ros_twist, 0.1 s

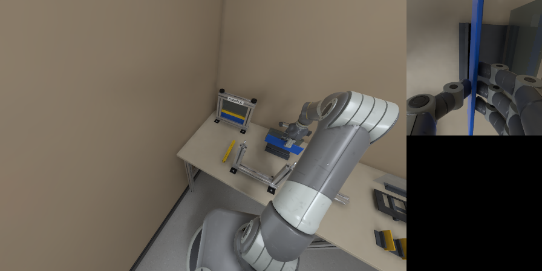R 647 -259 126, 8 -3 -100, 93 -35 9, 0, tips 0 -14 175, 30 9 177, 0 9 177, -30 8 178. Base. Camera 17 171 821, 64 12 -76, 19 -98 0

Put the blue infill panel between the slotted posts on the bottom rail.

twist: {linear: {x: -0.027, y: 0.035, z: 0.029}, angular: {x: 0.00, y: 0.00, z: 0.00}}
gripper: {position: 0.000}
thumb: {thumb_x: 0.000, thumb_y: 0.000, thumb_z: 0.000}
index: {index_x: 0.000, index_y: 0.000, index_z: 0.000}
middle: {middle_x: 0.000, middle_y: 0.000, middle_z: 0.000}
ring: {ring_x: 0.000, ring_y: 0.000, ring_z: 0.000}
cmd_vel: {linear: {x: 0.000, y: 0.000}, angular: {z: 0.00}}
